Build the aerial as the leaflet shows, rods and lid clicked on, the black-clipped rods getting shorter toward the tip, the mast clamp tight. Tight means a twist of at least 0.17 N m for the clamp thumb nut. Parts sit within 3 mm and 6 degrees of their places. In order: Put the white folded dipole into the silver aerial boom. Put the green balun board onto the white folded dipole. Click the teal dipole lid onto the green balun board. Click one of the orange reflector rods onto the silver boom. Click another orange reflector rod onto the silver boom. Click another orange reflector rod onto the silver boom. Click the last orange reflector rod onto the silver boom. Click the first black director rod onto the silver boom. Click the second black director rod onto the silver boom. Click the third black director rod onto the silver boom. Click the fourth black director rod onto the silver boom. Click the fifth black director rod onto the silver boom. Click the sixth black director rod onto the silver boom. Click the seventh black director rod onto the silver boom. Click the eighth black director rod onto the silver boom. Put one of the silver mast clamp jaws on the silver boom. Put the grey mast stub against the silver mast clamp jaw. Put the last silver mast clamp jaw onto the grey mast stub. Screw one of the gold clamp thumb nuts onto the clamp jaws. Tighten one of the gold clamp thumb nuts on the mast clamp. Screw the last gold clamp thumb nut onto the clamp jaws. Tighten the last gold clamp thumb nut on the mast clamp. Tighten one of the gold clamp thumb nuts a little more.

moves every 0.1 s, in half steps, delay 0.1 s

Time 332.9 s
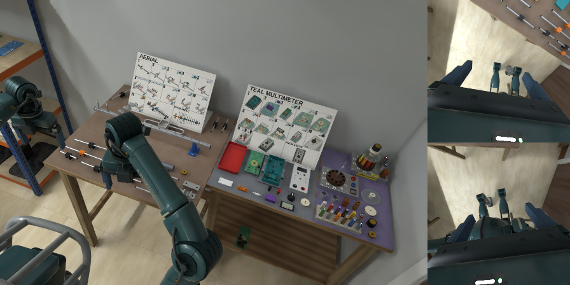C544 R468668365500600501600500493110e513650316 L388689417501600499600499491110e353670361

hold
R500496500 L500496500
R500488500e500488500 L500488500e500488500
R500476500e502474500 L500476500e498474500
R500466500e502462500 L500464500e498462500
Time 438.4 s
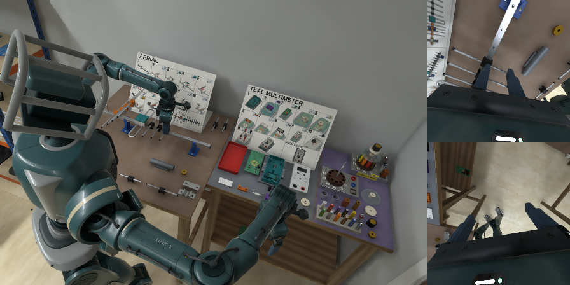C544 R570722367501600500524500403110e523661309 L477736495497600500494500400036e407674516

L503506433500462500500e523498494
L503508429500464498500
L505510429500464498500
L504514427498462500500
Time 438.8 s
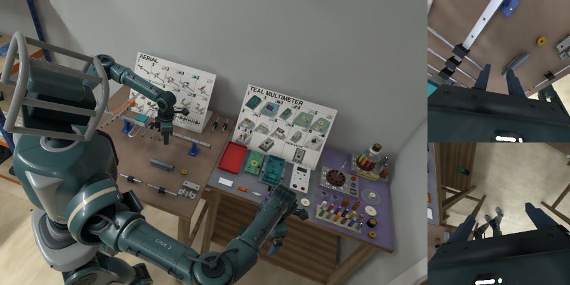C544 R570722367501600500524500403110e523662308 L477737479498600500521500402036e412674515

L504518425498462500500
L504518425500462498500
L504516427500462498500
L504518425500462500500
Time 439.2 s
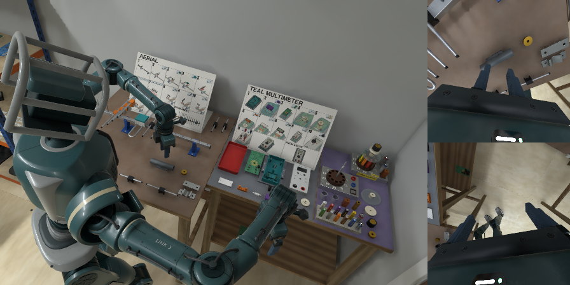C544 R570722367501600500524500403110e523662308 L478741463498600499548500412036e421677512

L502518425500464500500
L500518428500464500500e545512473
L501516432500462498500e543510471
L501518434500462498500e543512469
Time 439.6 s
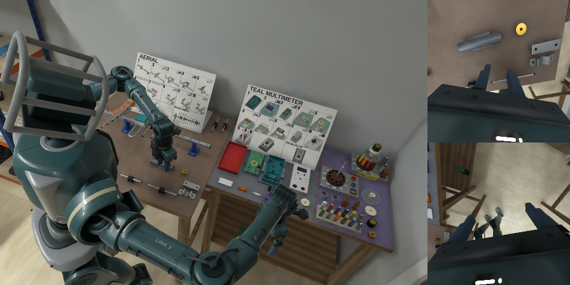C544 R570722367501600500524500403110e523662308 L479745447499600499571500429036e432680506

L499520438500464500500
L498520442500462500500
L499518454500462500500
L500518466500466500500
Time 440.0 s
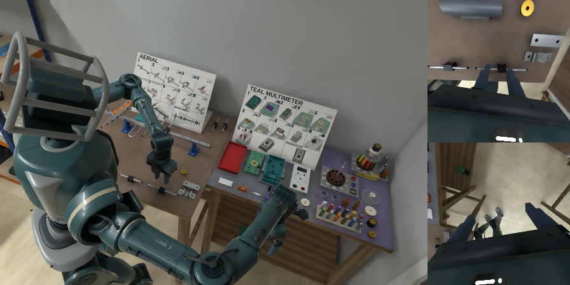C544 R570722367501600500524500403110e523662308 L479749433500600499588500452036e441683499

L502520482500476498500
L501520492500488498500
L500512498500496500500
hold
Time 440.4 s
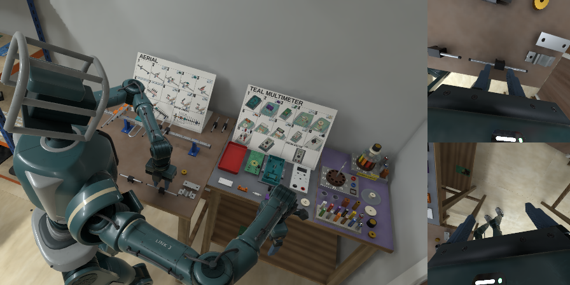C544 R570722367501600500524500403110e523662308 L479753430500600499594499466036e444687495

hold
L500510502500500500500
L502520504
L502522502
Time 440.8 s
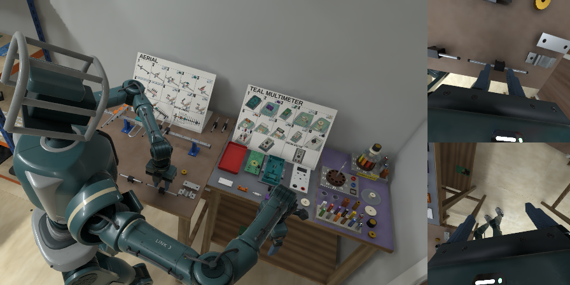C544 R570722367501600500524500403110e523662308 L480755430500600499594499466036e444688495

L502518500500498500500
hold
L500502500
L500500500500500500476
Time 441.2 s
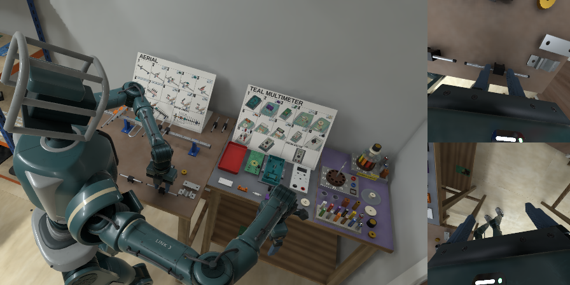C544 R570722367501600500524500403110e523662308 L480758430500600499594500467036e444690495

hold
hold
hold
L498498500
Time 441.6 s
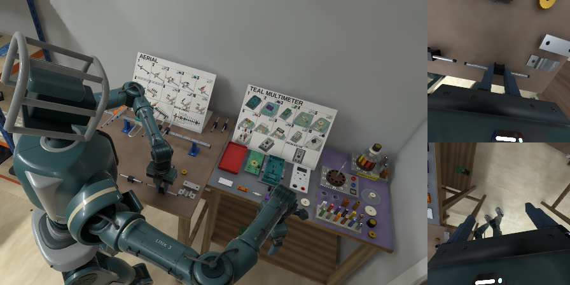C544 R570722367501600500524500403110e523662308 L480758430500600499594500467023e444690495

L498488500500502500500
L500478502500504500500
L503476512500516500500
L504478524500528500500
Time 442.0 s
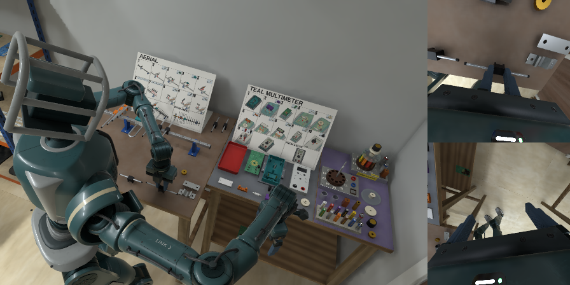C544 R570722367501600500524500403110e523662308 L480754431500600499593499464023e443688495

L506478538500534500500
L507476550500536500500e476468525
L506476558500536502500e469470529
L506476562500536500500e463480530
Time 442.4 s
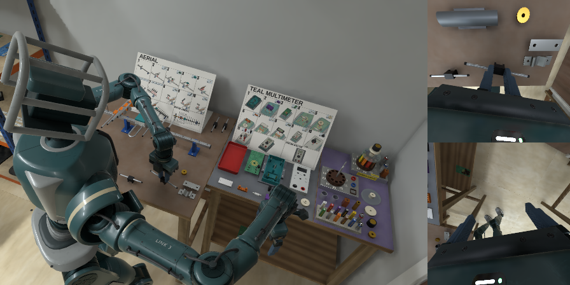C544 R570722367501600500524500403110e523662308 L481749440500600499581499441023e439683500

L509476563500538500500e465478528
L511476563500538500500
L509476567500536500500
L505476570500536500500
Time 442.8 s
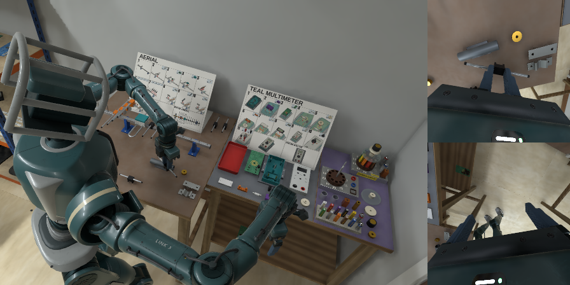C544 R570722367501600500524500403110e523662308 L483744454500600499561499421023e432679506

L505480570502538500500
L507480570502538500500
L507480570500538502500
L507480570500538502500
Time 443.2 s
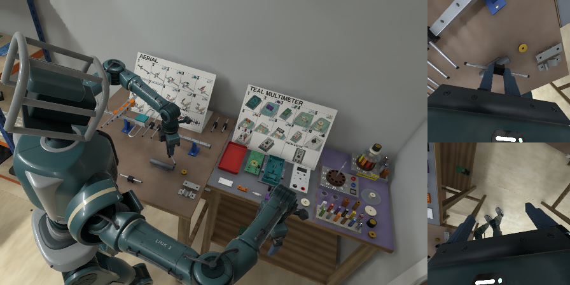C544 R570722367501600500524500403110e523662308 L484739469500600499537500407023e424676510

L505480566500536500500
L505480566500536500500
L505484564500538500500e477484508
L504486562502538500500e485490506
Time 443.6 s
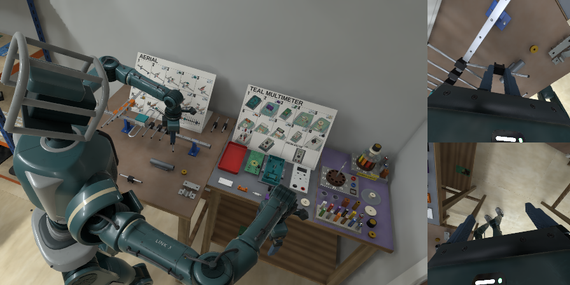C544 R570722367501600500524500403110e523662308 L485735484499600499510499400023e418674513

L504490560502538500500e483496506
L504496554500538500500e490496503
L503500546500536500500e490498503
L502506534500534500500
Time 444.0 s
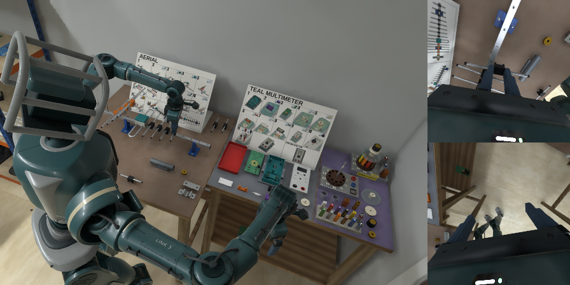C544 R570722367501600500524500403110e523662308 L486733497499600499481499402023e414672514

L500516522500524500500
L499520510500512500500
L500514502502506500500
L500506500
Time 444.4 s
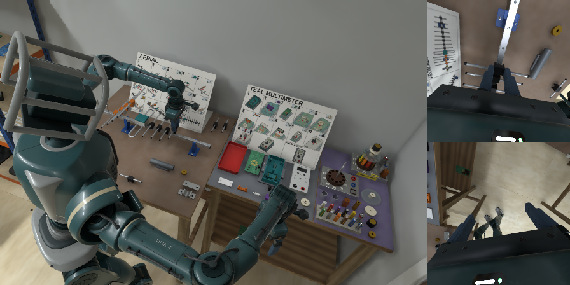C544 R570722367501600500524500403110e523662308 L486737501498600500467499406023e413674514

L500500498500500500500
hold
L500500500
L502506500500500502500
L502510500500500504500
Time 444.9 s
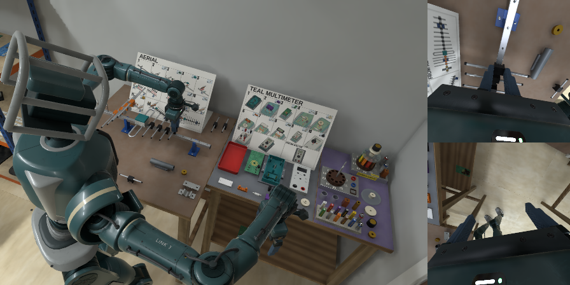C544 R570722367501600500524500403110e523662308 L486737501499600500466499406023e414674514

L502512500
L500510500
L500510500
L500512500
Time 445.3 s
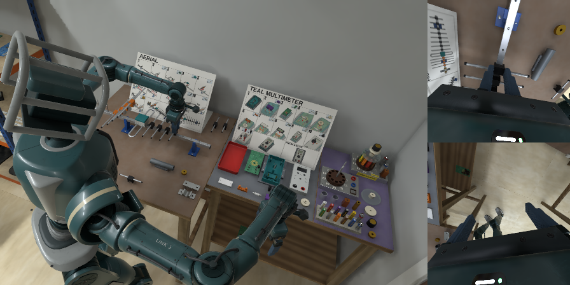C544 R570722367501600500524500403110e523662308 L486739501497600500466499406023e415675514

L500512500
L500512500
L500510500
L498514500
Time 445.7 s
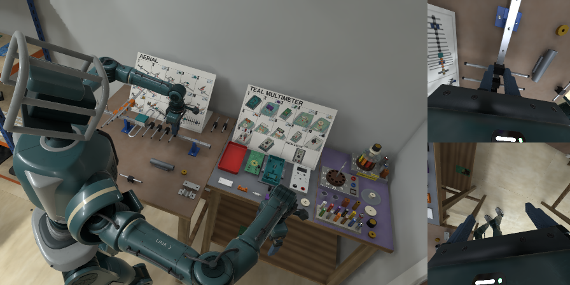C544 R570722367501600500524500403110e523662308 L486741501497600500466499406023e415676514

hold
hold
L498506502
L498502502500500502514
L498500502500500502509
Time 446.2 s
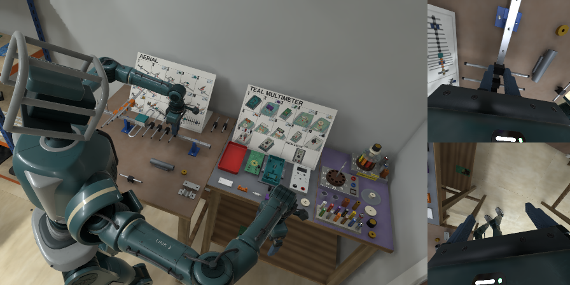C544 R570722367501600500524500403110e523662308 L486741501497600500466499406023e415676514

hold
hold
R500500500500500500493 L500498500
R504502502502500496500 L500486500
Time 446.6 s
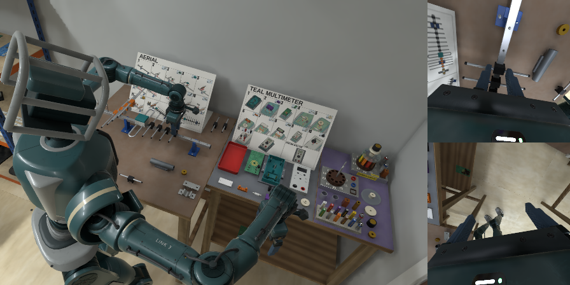C544 R570722367501600500524500403110e523662308 L486741501496600500466499406032e415676514

R510508503503500490460 L498472500500498500500
R523518506504500481460 L491452495500490500504
R533530509506500477460 L485436492500480500500
R546542513507500473460 L479418488500472498500e478458504
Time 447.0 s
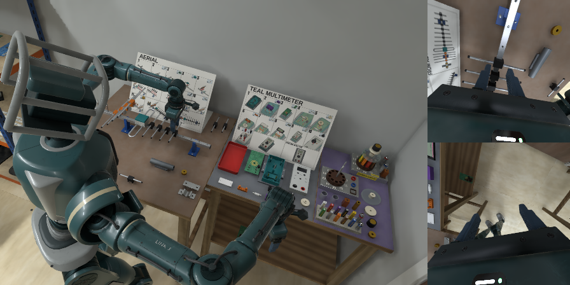C544 R574724368511599502524500403081e522663307 L485733500497600500471499404036e414674514

R554552518507500469460 L474406485500470498500
R554552520507500471463 L474400483500468500500
R546544519505500475500 L476400484500468500500
R532530513504500481500 L478408486500470500500
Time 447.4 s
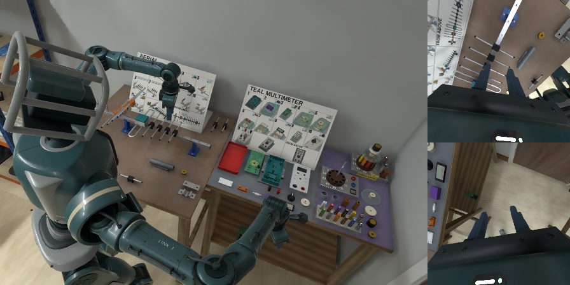C544 R585735372530595507524499403045e524666309 L480713497498600500494499400036e409665515

R517514508505500487500 L483422488500472500500
R506506503 L489444491500478500500
R502502500500500498500 L493466495498486500500e496480496
L498484498498492500500
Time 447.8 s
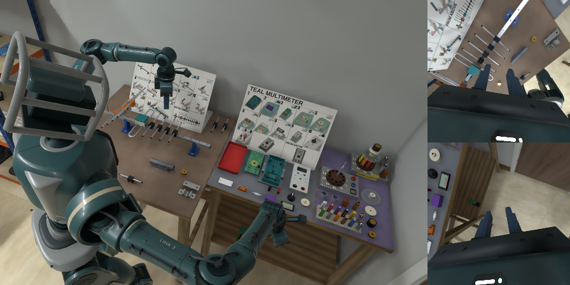C544 R588739373538592509524500403031e525667310 L476697494499600499513500401036e407659514

R500500502 L500496500
hold
hold
B500500501
B500499505
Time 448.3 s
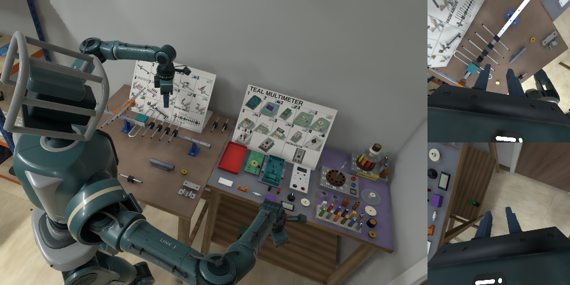C544 R588739374538592509524499403031e525667310 L476696494499600499515499401036e406657514

B500498513
B500497523
B500495533
B500494542
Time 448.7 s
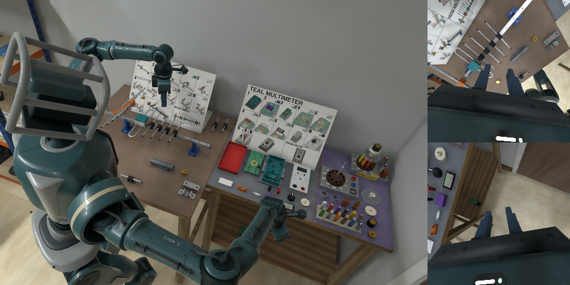C544 R589739380537592510528499404031e528667314 L473696496499600499519499402036e402657513

B500493550
B500492557
B501491564
B501490569
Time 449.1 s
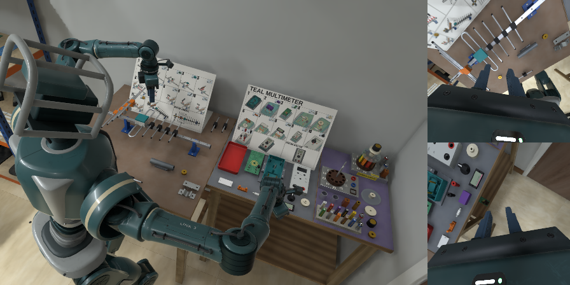C544 R590739403536592515542499409031e539667329 L458696501499600499533499406036e385657508

L500500500 B501490575
B500490577
B500489578
B501489580
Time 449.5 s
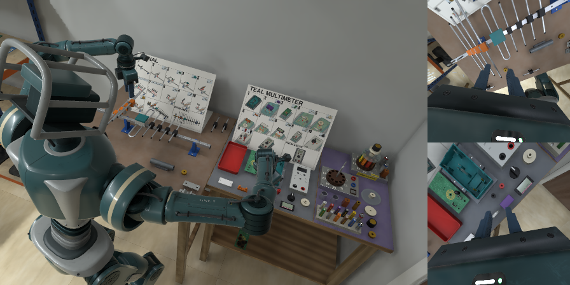C544 R585739439531592523561499420031e552667355 L434696505499600498553499415036e362657495

B501489581
B501489578
B500489575
B500490572
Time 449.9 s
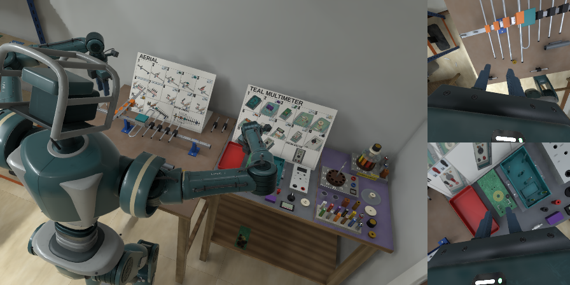C544 R570739475525592530578499437031e559667386 L408696503500600498572499430036e341657476

B500491567
B501492562
B501492554
B500493546
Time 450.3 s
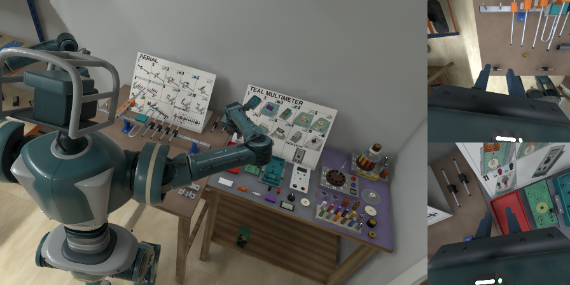C544 R552739502518592534589499455031e559667413 L387696496500600498585499447036e327657456

B500495538
B500496529
B500497520
B500499510
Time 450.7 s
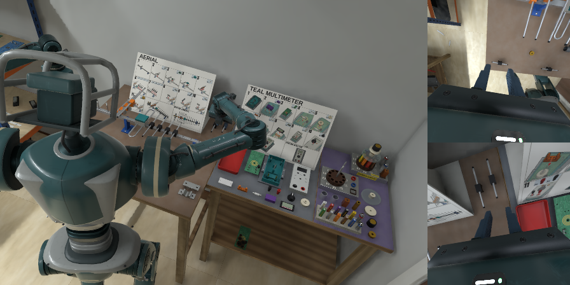C544 R538738516514592536594499466031e556667428 L376696490501600498590499457036e321657443

hold
hold
hold
hold
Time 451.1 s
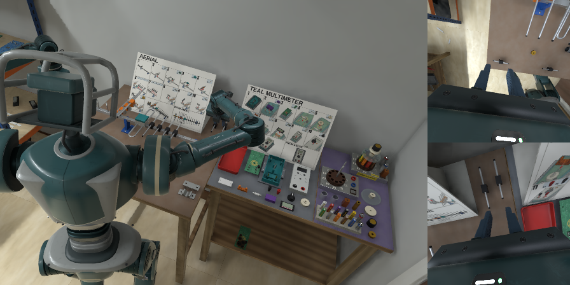C544 R536739518513592536595499467031e555667430 L374696489500600498591499459036e320657441

R499502506504500498500
R499504512510500497500
R499512528517500494500e499518506
R498520542525500491500
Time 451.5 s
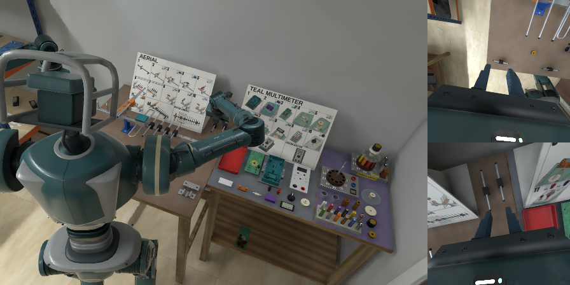C544 R536739520515590541594499467031e555667430 L374696489500600498591499459036e320657441

R494532561529498489500
R494538573529500489500
R494538573529500491500
R493534563527498493500
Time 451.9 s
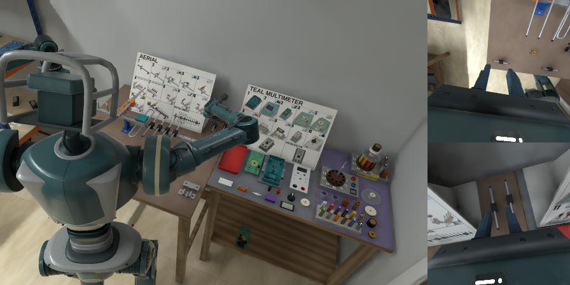C544 R535747533522578558594498467031e552672437 L374696489500600498591499459036e320657441

R496528539517498494500
R498522516510500497500
R498512504
hold
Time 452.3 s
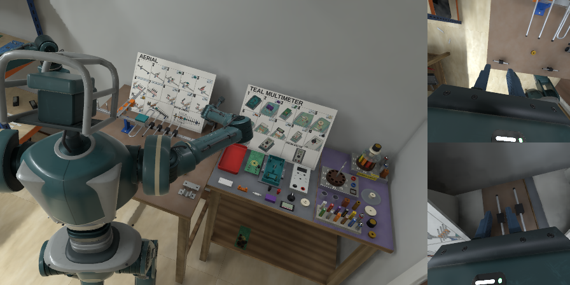C544 R534753540524570567595499468031e548677442 L374696489500600498591499459036e320657441

hold
R502510502
R502522502
R500528502
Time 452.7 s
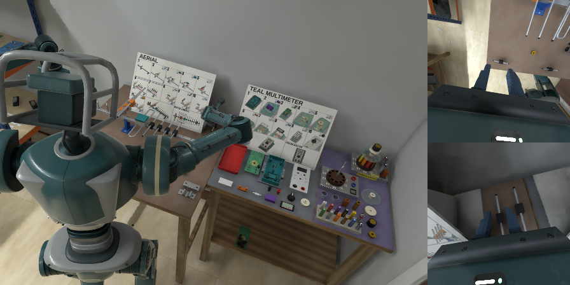C544 R535754541524570567595499468031e548678443 L374696489500600498591499459036e320657441

R500528502e489508513
R500522502
R500514502
R500508500
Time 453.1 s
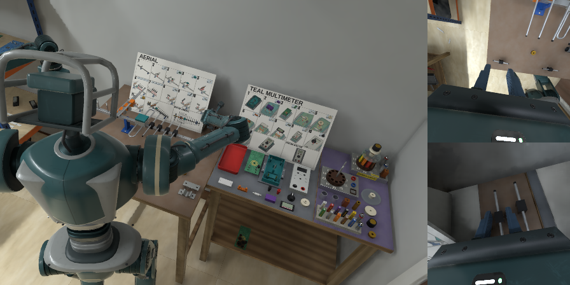C544 R535760541524570567595499468031e546680445 L374696489500600498591499459036e320657441

hold
hold
R500500500500500498478
hold
hold
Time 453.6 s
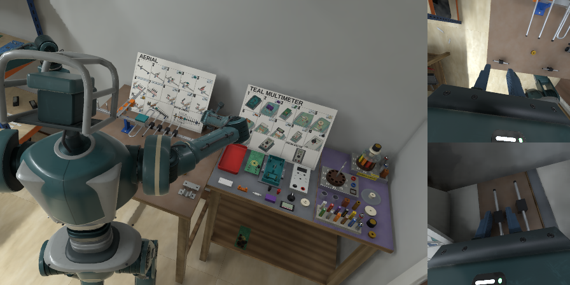C544 R535760541524570567595499468028e546681445 L374696489500600498591499459036e320657441

hold
hold
hold
R500494500
R500480500
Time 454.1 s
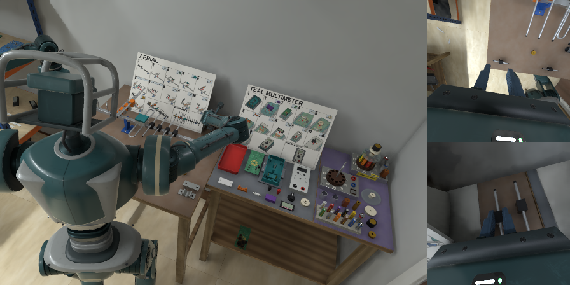C544 R535760541524570567595498468017e546681445 L374696489500600498591499459036e320657441

R497462490
R489450475
R477442456
R463438439
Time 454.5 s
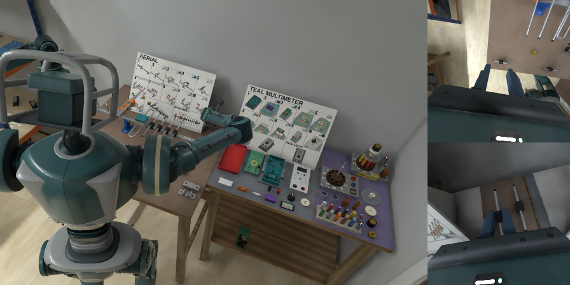C544 R534753539524570567595498468017e549678442 L374696489500600498591499459036e320657441

R452442429e529476453
R446450425
R440460426
R432470427
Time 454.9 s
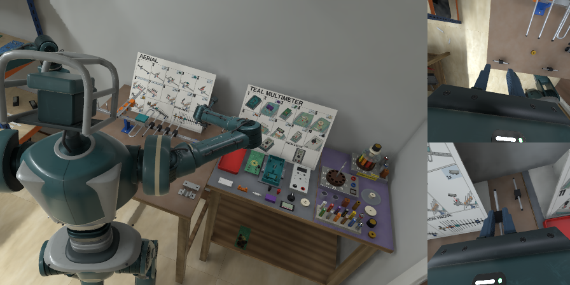C544 R524740524524570567595498468017e555673432 L374696489500600498591499459036e320657441

R426480429
R420488428e492494515
R419498434e481494532
R422508446e476500543
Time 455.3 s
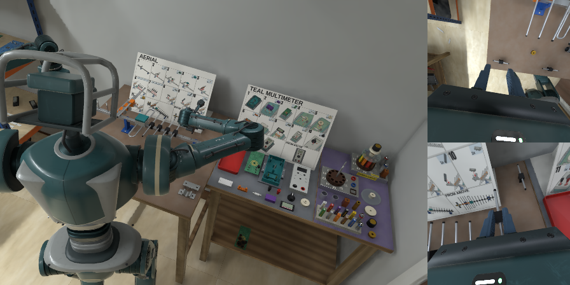C544 R508735508524570567595498468017e556672431 L374696489500600498591499459036e320657441

R438516460e474504543
R466520479
R485518494500500502500
hold
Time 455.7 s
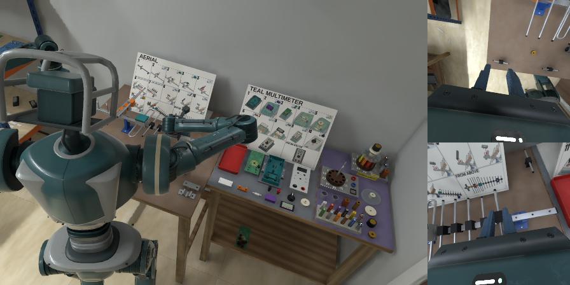C544 R495738499524570567595498468017e551673439 L374696489500600498591499459036e320657441

hold
R500500500
hold
R500504500
R502510500
